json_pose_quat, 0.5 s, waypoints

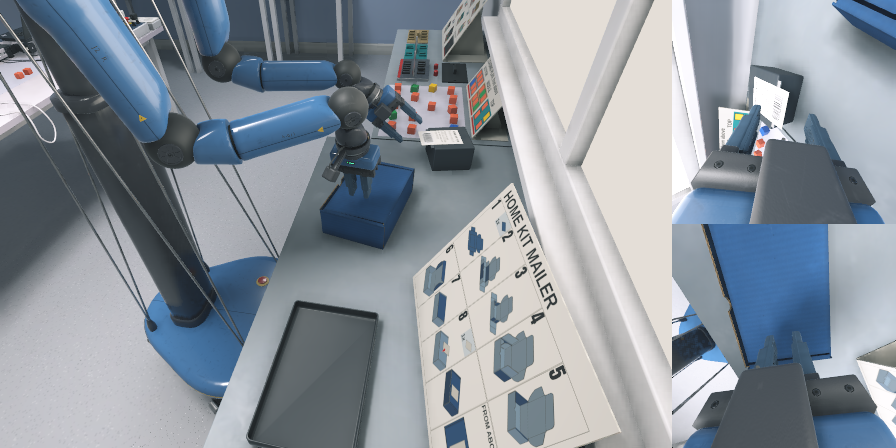R 476 -18 116, 7 19 -98, 98 -20 3, 24. L 567 275 115, 75 6 -66, -65 -11 -75, 64. Base. Camera 584 -740 675, -17 72 -67, 98 19 -4
{"right": {"position": [0.476, -0.018, 0.116], "rotation": [0.053, -0.770, -0.629, -0.087], "gripper": 0.024}, "left": {"position": [0.567, 0.275, 0.115], "rotation": [0.294, -0.688, 0.598, -0.287], "gripper": 0.064}, "base": [0.000, 0.000, 0.000]}

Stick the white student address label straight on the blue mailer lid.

{"right": {"position": [0.493, -0.064, 0.119], "rotation": [0.063, -0.781, -0.616, -0.080]}, "left": {"position": [0.580, 0.291, 0.118], "rotation": [0.367, -0.676, 0.562, -0.305]}}
